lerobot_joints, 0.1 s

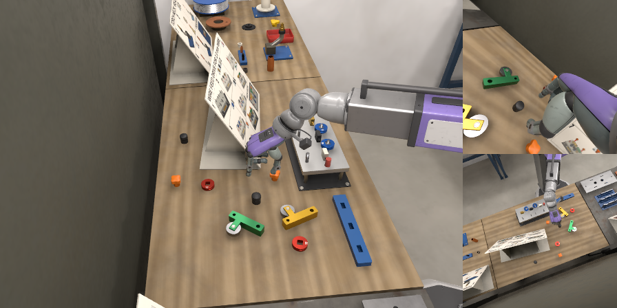R joints 36 85 115 20 -53 -35, 644 -345 103, -1 0 -100, 99 -14 -1, 30, tips 15 14 122, 15 81 123, 6 36 87, -8 31 78, -18 32 70. Torso joints 708. Base. Camera 843 373 834, -12 -74 -67, -98 21 -5
{"j1.pos": 35.5, "j2.pos": 84.9, "j3.pos": 115.0, "j4.pos": 20.0, "j5.pos": -53.2, "j6.pos": -35.2, "grip.pos": 32, "thumb_x.pos": 14.9, "thumb_y.pos": 14.3, "thumb_z.pos": 121.8, "index_x.pos": 15.2, "index_y.pos": 81.5, "index_z.pos": 123.1, "middle_x.pos": 6.2, "middle_y.pos": 36.1, "middle_z.pos": 86.6, "ring_x.pos": -8.4, "ring_y.pos": 31.4, "ring_z.pos": 77.8, "little_x.pos": -18.4, "little_y.pos": 32.4, "little_z.pos": 70.2, "t1.pos": 707.8, "forward.pos": 0.0, "left.pos": 0.0, "turn_left.pos": 0.0}

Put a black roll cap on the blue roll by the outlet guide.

{"j1.pos": 33.4, "j2.pos": 82.6, "j3.pos": 124.6, "j4.pos": 19.6, "j5.pos": -50.2, "j6.pos": -33.8, "grip.pos": 32, "thumb_x.pos": 15.0, "thumb_y.pos": 14.8, "thumb_z.pos": 121.8, "index_x.pos": 15.1, "index_y.pos": 80.8, "index_z.pos": 123.3, "middle_x.pos": 6.1, "middle_y.pos": 35.9, "middle_z.pos": 85.9, "ring_x.pos": -8.3, "ring_y.pos": 31.3, "ring_z.pos": 77.1, "little_x.pos": -17.4, "little_y.pos": 32.4, "little_z.pos": 69.7, "t1.pos": 707.8, "forward.pos": 0.2, "left.pos": 0.2, "turn_left.pos": 0.0}
